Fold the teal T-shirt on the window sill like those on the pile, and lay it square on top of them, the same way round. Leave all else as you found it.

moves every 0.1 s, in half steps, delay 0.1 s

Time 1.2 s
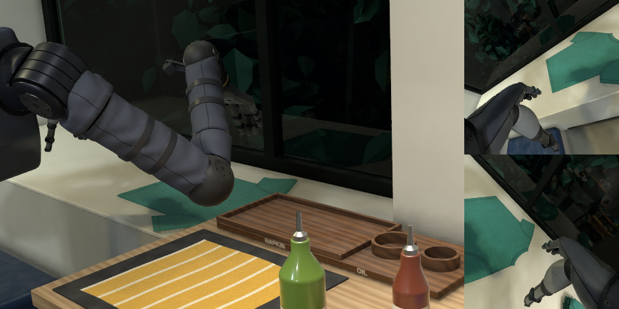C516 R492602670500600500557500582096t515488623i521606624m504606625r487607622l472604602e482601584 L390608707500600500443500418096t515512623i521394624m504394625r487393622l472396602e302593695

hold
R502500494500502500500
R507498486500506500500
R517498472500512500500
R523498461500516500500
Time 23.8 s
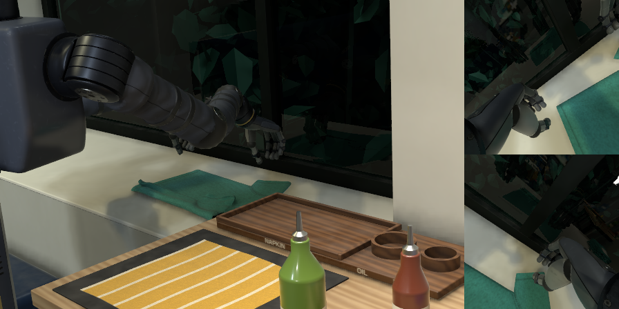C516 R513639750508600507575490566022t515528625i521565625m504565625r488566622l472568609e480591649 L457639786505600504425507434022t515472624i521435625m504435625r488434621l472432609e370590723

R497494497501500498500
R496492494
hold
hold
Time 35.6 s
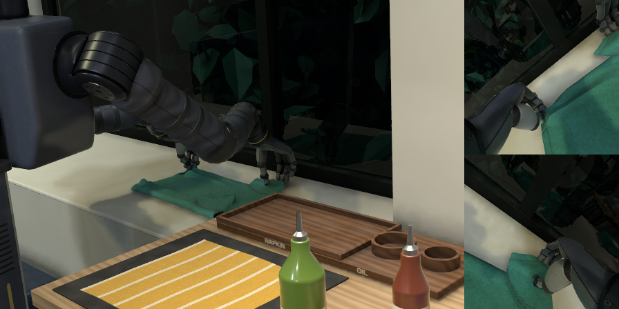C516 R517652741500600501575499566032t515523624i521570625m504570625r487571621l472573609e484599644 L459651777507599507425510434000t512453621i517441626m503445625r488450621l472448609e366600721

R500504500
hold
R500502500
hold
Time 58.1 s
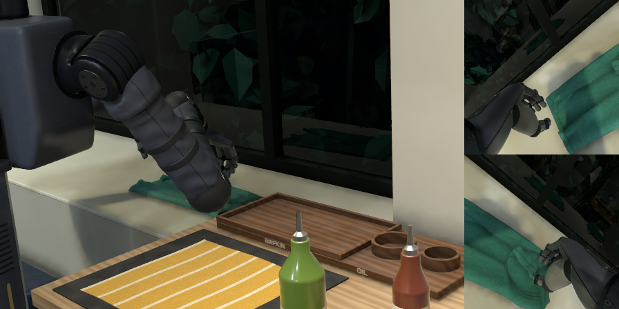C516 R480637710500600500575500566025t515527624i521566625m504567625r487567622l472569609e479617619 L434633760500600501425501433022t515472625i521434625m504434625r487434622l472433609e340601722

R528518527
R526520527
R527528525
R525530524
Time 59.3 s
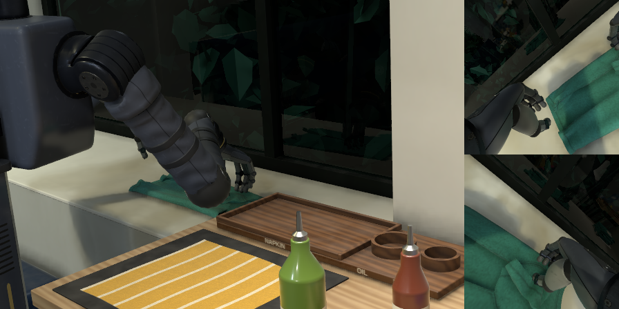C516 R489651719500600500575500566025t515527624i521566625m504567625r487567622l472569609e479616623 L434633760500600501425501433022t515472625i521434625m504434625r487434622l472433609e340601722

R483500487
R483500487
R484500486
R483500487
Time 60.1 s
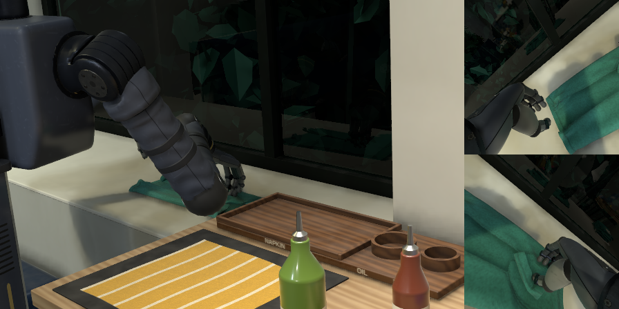C516 R482651713500600500575500566025t515527624i521566625m504567625r487567622l472569609e477618618 L434633760500600501425501433022t515472625i521434625m504434625r487434622l472433609e340601722

R483500487
R481500487
R484500486
R483498487
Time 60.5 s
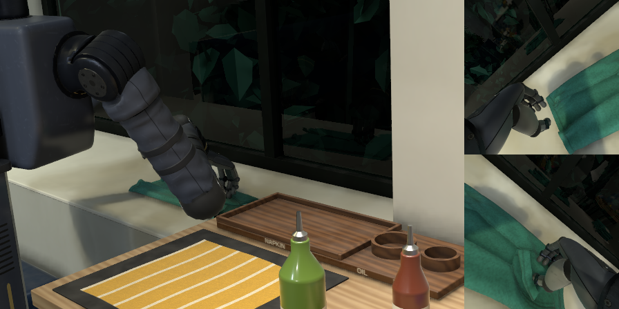C516 R478651711500600500575500566025t515527624i521566625m504567625r487567622l472569609e476619616 L434633760500600501425501433022t515472625i521434625m504434625r487434622l472433609e340601722

R483500487
R483500487
R484500486
R484500486
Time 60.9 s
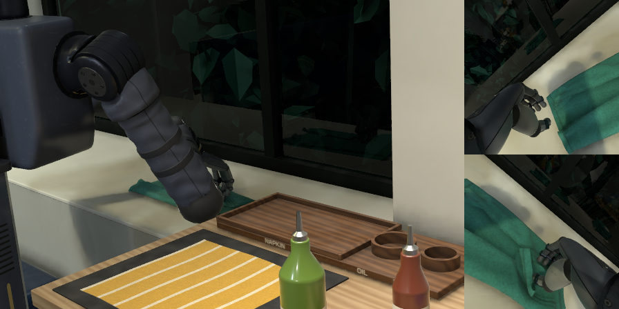C516 R475651708500600500575500566025t515527624i521566625m504567625r487567622l472569609e475620614 L434633760500600501425501433022t515472625i521434625m504434625r487434622l472433609e340601722

R483500487
R483500487
R481496489
R481490489
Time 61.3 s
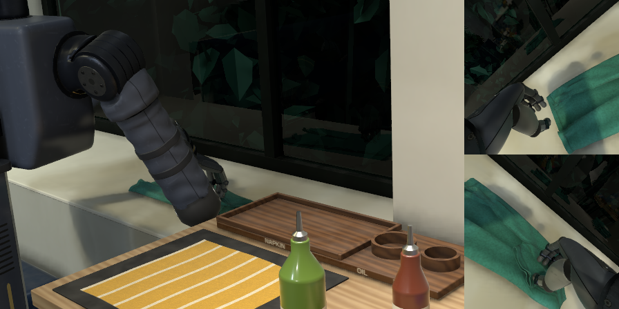C516 R471651705500600500575500566025t515527624i521566625m504567625r487567622l472569609e474621612 L434633760500600501425501433022t515472625i521434625m504434625r487434622l472433609e340601722

R480482491
R481474493
R484464498
R487456502e505492521
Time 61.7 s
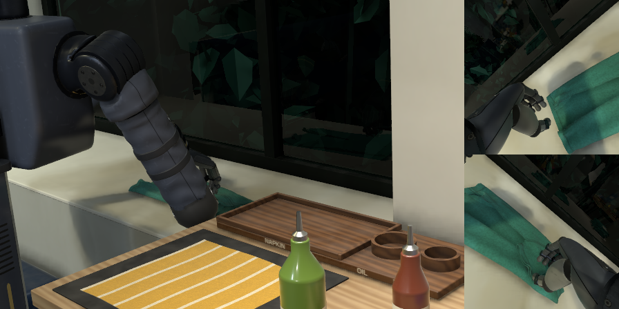C516 R467646703500600500575500566025t515527624i521566625m504567625r487567622l472569609e472622612 L434633760500600501425501433022t515472625i521434625m504434625r487434622l472433609e340601722

R490456505
R494462504
R495478502
R497492501
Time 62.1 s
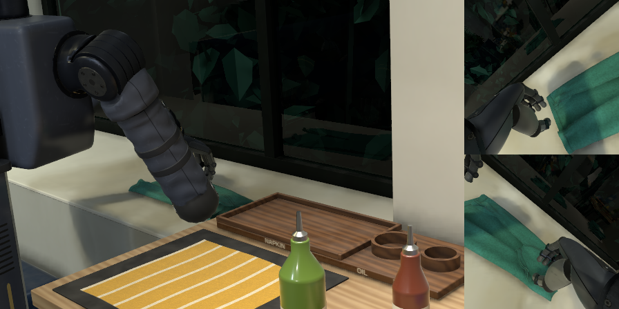C516 R465637704500600500575500566025t515527624i521566625m504567625r487567622l472569609e473621617 L434633760500600501425501433022t515472625i521434625m504434625r487434622l472433609e340601722

hold
hold
Re520490503
Re552472510
Re572458513
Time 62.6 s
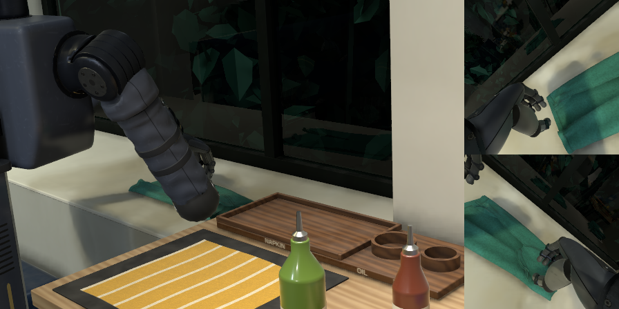C516 R465637704500600500575500566025t515527624i521566625m504567625r487567622l472569609e474620618 L434633760500600501425501433022t515472625i521434625m504434625r487434622l472433609e340601722

Re572450518
Re569444521
R500498500e565440521
Re558436523
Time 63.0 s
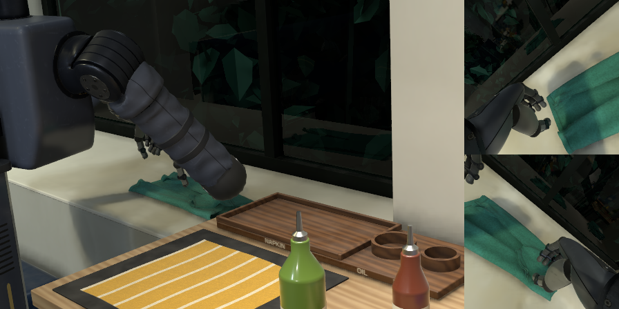C516 R465637704501600500575499566025t515527624i521566625m504567625r487567622l472569609e489610621 L434633760500600501425501433022t515472625i521434625m504434625r487434622l472433609e340601722

Re552434526
Re547432528
Re542430530
Re530442524
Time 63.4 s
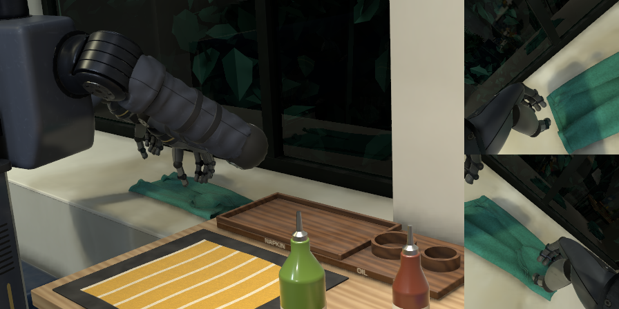C516 R465637704501600500575499566025t515527624i521566625m504567625r487567622l472569609e500595627 L434633760500600501425501433022t515472625i521434625m504434625r487434622l472433609e340601722

hold
hold
hold
R500500500
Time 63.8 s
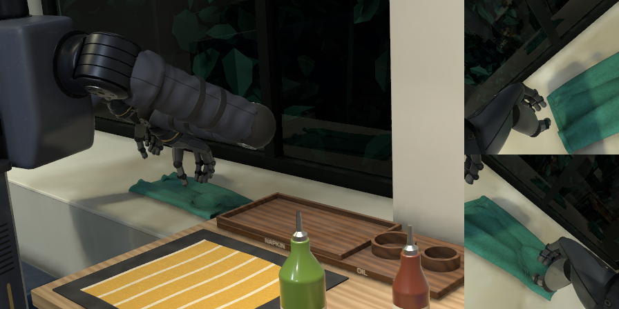C516 R465637704500600500575500566025t515527624i521566625m504567625r487567622l472569609e504588630 L434633760500600501425501433022t515472625i521434625m504434625r487434622l472433609e340601722

hold
R497500501 L496500501 B500500499
R497500503500498500500 L493498502 B500500496
R494500504 L490498503498498499500 B500500492
R493500506500498500500 L490500505 B500500487
R493500508500498500500 L485500505500498500500 B500500484
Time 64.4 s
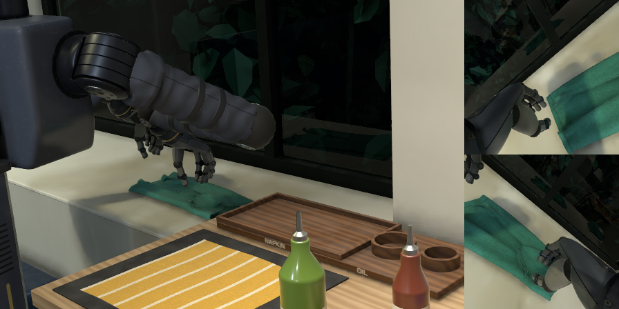C516 R465637704500600500575500566025t515527624i521566625m504567625r487567622l472569609e504588629 L434633759500600501425501434022t515472625i521434625m504434625r487434622l472433609e340601722

R490500511500496500500 L481500506502496501500 B500500482
R484498515500494500500 L473500509500494500500 B500500480
R479498518500494500500 L468500512500494500500 B500500479
R478500520500494500500e492496523 L465500513500492500500 B500500478
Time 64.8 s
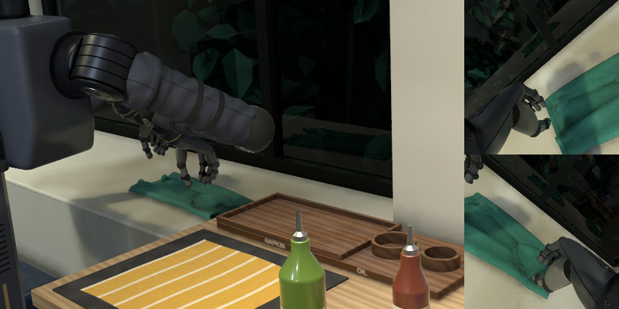C516 R468637702500600500577500564025t515527624i521566625m504567625r487567622l472569609e503589626 L438633758500600501423501436022t515472625i521434625m504434625r487434622l472433609e342601724

R477500521500492500500 L463500514500492500500 B500500479
R477500523500492500500 L461500513499492502500e464488504 B500500479
R475500521500492500500 L460500515500492500500 B500500481
R477500521502492501500 L463500514500494500500 B500500483
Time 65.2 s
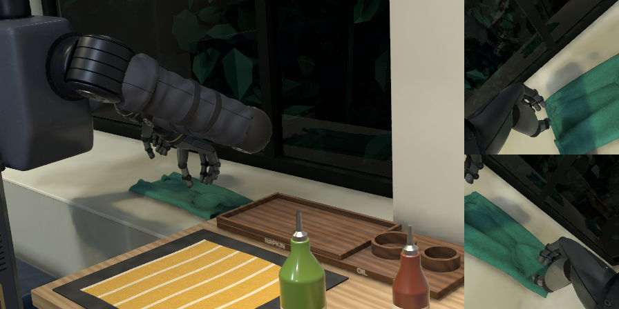C516 R468637701500600500577500563025t515527624i521566625m504567625r487567622l472569609e501588623 L439633758500600501423501436022t515472625i521434625m504434625r487434622l472433609e342599727

R480498520502492501500 L465500513500494500500 B500500487
R480500518500494500500 L468500512500494500500 B500500490
R484500515500496500500 L473500509500494500500 B500500494
R487500512500496500500 L478500507
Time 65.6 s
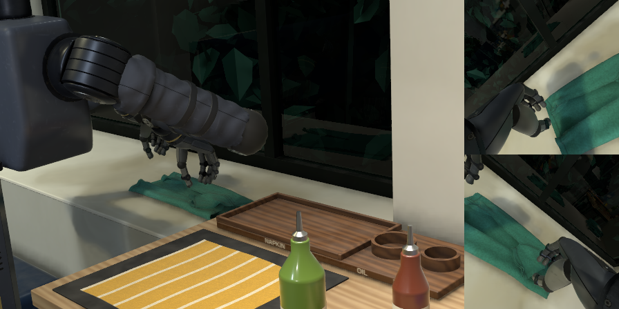C516 R467637702500600500577500564025t515527624i521566625m504567625r487567622l472569609e499589622 L438633758500600501423501436022t515472625i521434625m504434625r487434622l472433609e340598729

R491500507500496500500 L483500505500496500500
R492500505 L488500504
R494498504 L492500504
hold
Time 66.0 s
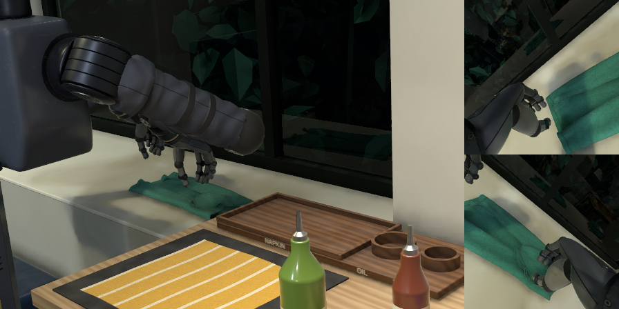C516 R465637704500600500575500566025t515527624i521566625m504567625r487567622l472569609e498589624 L435633759500600501425501434022t515472625i521434625m504434625r487434622l472433609e337597729

hold
R500500500 L500498500
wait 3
R497498503500496500500t500497500i500503500m500503500r500503500l500503500 L502500501500504500500t500504500i500496501m500496501r500496500l500496500
R491496507500492500500 L503500503500508500500
